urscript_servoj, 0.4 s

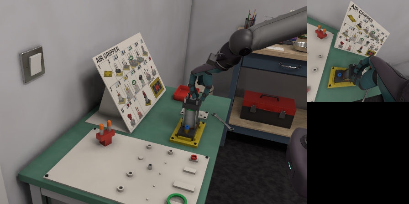R joints 11 -1 15 119 -33 34 54, 468 -16 166, -2 0 -100, 89 -45 -2, 14, tips 15 32 125, 24 61 125, 7 61 126, -10 40 66, -21 39 59. Torso joints 634. Base. Camera 344 881 588, 27 -85 -46, -94 -33 6
servoj([0.1926, -0.0120, 0.2568, 2.0823, -0.5709, 0.5883, 0.9380])
rq_move(217)
set_thumb([0.015, 0.032, 0.125])
set_index([0.024, 0.061, 0.125])
set_middle([0.007, 0.061, 0.126])
set_ring([-0.010, 0.040, 0.066])
set_little([-0.021, 0.039, 0.059])
set_torso([0.634])
set_base([0.000, 0.000, 0.0000])

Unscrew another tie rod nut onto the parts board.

servoj([0.0398, 0.2058, 0.3143, 1.8541, -0.7648, 1.2277, 1.9116])
set_thumb([0.015, 0.033, 0.125])
set_index([0.024, 0.062, 0.125])
set_middle([0.007, 0.061, 0.125])
set_little([-0.021, 0.040, 0.059])
